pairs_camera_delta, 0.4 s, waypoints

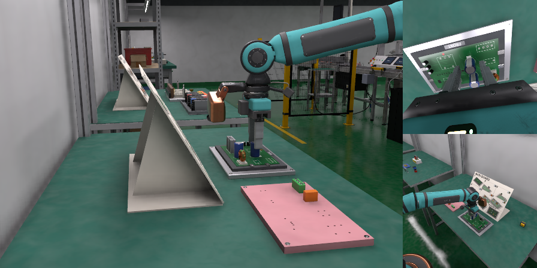R 144 21 1052, 2 97 22, 15 22 -96, 44. Camera 321, -1 -97 -22

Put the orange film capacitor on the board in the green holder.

position x=+16 y=-36 z=-74 rotation rx=+0.2 ry=+19.5 rz=+4.5
